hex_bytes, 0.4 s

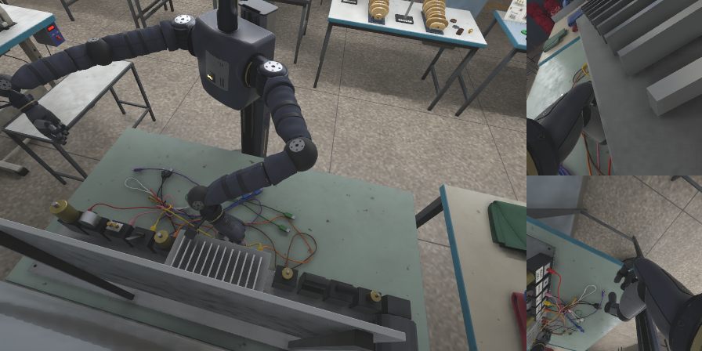R -679 708 620, 84 34 -41, -31 94 15, 10, tips 18 29 107, 18 65 108, 6 43 74, -10 41 66, -22 40 59. L -63 828 277, -6 98 -19, -96 0 28, 0, tips 18 -36 106, 18 -57 108, 6 -45 62, -10 -42 56, -22 -41 51. Base. Camera 862, 4 82 57, 100 -5 0

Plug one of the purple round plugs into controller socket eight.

800800800800800800E3E80080080080080080080080080080080080080080080082A800809800800800FFF800800800800800800800800800800800800800800800800800800
